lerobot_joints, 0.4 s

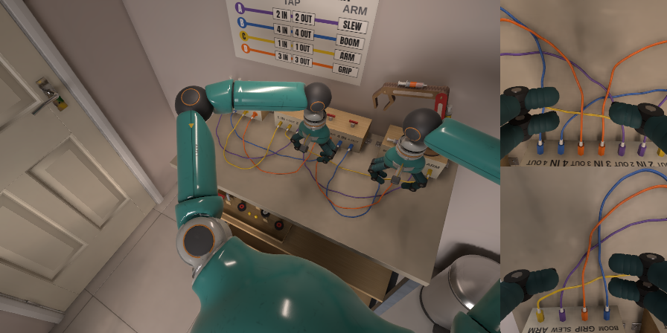R joints 132 56 -85 100 107 -87 -19, 503 -78 126, 4 0 -100, -1 100 0, 40, tips 0 -29 130, 12 28 131, -12 28 131. L joints 137 68 -95 105 110 -83 -29, 505 159 123, 4 1 -100, 2 100 1, 40, tips 0 29 130, 12 -27 131, -12 -28 130. Torso joints 366. Base. Camera -33 -37 826, 47 39 -79, 51 -85 -12
{"right_j1.pos": 132.2, "right_j2.pos": 56.3, "right_j3.pos": -84.6, "right_j4.pos": 99.8, "right_j5.pos": 107.3, "right_j6.pos": -87.4, "right_j7.pos": -19.0, "right_grip.pos": 32, "right_thumb_x.pos": 0.0, "right_thumb_y.pos": -29.2, "right_thumb_z.pos": 129.7, "right_index_x.pos": 11.5, "right_index_y.pos": 27.8, "right_index_z.pos": 130.5, "right_middle_x.pos": -11.5, "right_middle_y.pos": 27.8, "right_middle_z.pos": 130.7, "left_j1.pos": 137.3, "left_j2.pos": 68.5, "left_j3.pos": -95.2, "left_j4.pos": 104.8, "left_j5.pos": 110.2, "left_j6.pos": -82.9, "left_j7.pos": -29.2, "left_grip.pos": 32, "left_thumb_x.pos": 0.0, "left_thumb_y.pos": 29.4, "left_thumb_z.pos": 129.6, "left_index_x.pos": 11.5, "left_index_y.pos": -27.4, "left_index_z.pos": 130.7, "left_middle_x.pos": -11.5, "left_middle_y.pos": -27.5, "left_middle_z.pos": 130.4, "t1.pos": 365.9, "forward.pos": 0.0, "left.pos": 0.0, "turn_left.pos": 0.0}

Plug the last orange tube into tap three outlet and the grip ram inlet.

{"done": true}
